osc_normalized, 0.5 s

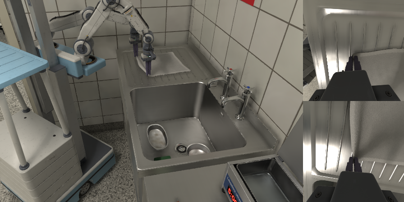R 504 -500 924, 0 0 -100, 79 -61 0, 4. L 682 -266 921, 2 -1 -100, 79 -61 2, 4. Camera -614 -1267 1690, 67 45 -59, 56 -83 1

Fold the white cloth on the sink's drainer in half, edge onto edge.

[-0.103, 0.232, 0.533, -0.008, -0.006, -0.109, 1.00, -0.019, 0.160, 0.530, -0.082, -0.097, -0.097, 1.00]
